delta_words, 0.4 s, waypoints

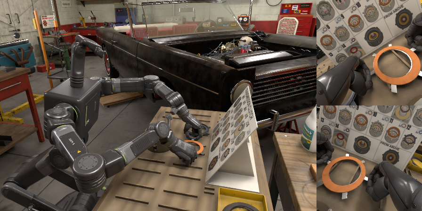R 110 630 842, 10 94 33, 95 0 -30, 0, tips 17 42 106, 19 52 107, 7 44 68, -10 41 61, -21 40 55. L 158 630 999, -4 99 -15, -96 0 29, 0, tips 17 -42 106, 19 -50 107, 7 -43 69, -10 -41 61, -21 -41 55. Base. Camera 642, -1 40 92, 100 3 0

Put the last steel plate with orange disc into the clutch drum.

R up 3 away 3 tipaway 0t501500500i499499501m500500501r500499501l500500501 L left 1 up 3 near 2 tipnear 1t501499499i500501499m500500500r500500500l500500500 B500500500
